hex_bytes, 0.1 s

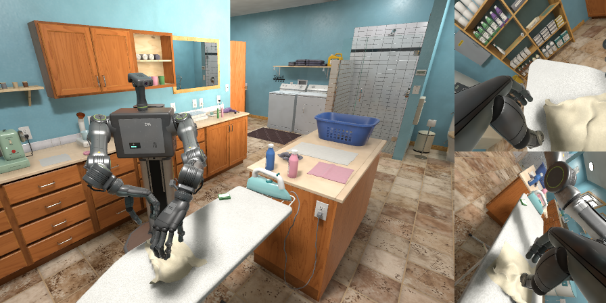R -333 590 788, 28 91 -29, 79 -5 61, 34, tips 18 30 148, 25 81 149, 4 81 149, -15 82 145, -33 84 130. L -200 594 641, 7 99 -9, 63 2 78, 70, tips 18 -12 148, 25 -99 149, 5 -100 149, -15 -100 145, -33 -103 130. Camera 1611, 0 36 93, 100 1 0

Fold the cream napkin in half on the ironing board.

8387F6888800800800B4E800800800800800800800800800800800800800800800810804892800800800637800800800800800800800800800800800800800800800
